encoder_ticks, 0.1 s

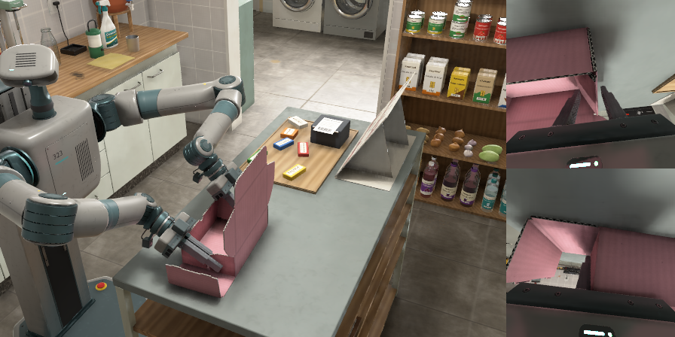R joints 109 27 -124 128 -153 79 -62, 677 -110 29, 87 3 -50, -3 100 0, 2. L joints 99 33 -99 119 -129 84 -86, 684 122 38, 68 4 -73, -6 100 0, 50. Torso joints 581. Base. Camera 1211 -1043 992, -35 77 -52, 91 41 -1
3290,2357,637,3506,304,2947,1345,2,3175,2419,919,3401,581,2998,1071,50,581,0,0,2048

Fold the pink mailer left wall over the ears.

3291,2358,637,3506,304,2944,1343,0,3171,2425,913,3409,557,2998,1078,10,581,0,0,2048
